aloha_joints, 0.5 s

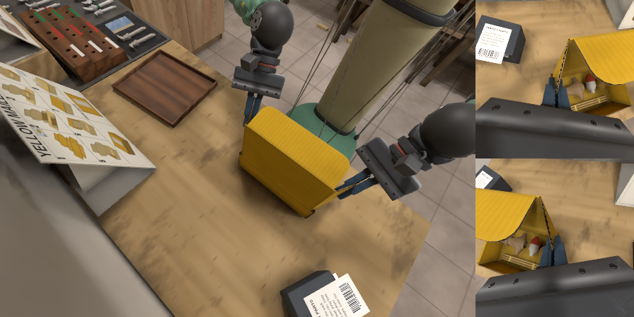R joints 45 31 -69 108 29 -64 39, 754 27 167, 52 34 -78, 54 -84 -1, 2. L joints 4 19 -3 117 25 -79 -4, 720 287 166, 59 -19 -78, -30 -95 1, 2. Torso joints 890. Base. Camera 1007 244 612, -33 -32 -89, -76 65 5
[0.064, 0.326, -0.057, 2.043, 0.434, -1.385, -0.076, 0.02, 0.781, 0.548, -1.206, 1.883, 0.509, -1.110, 0.685, 0.02, 0.890, 0.000, 0.000, 0.000]

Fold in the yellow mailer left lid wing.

[0.036, 0.169, -0.086, 2.082, 0.035, -1.402, 0.215, 0.03, 0.698, 0.436, -1.166, 1.892, 0.214, -1.369, 1.030, 0.03, 0.890, 0.000, 0.000, 0.000]
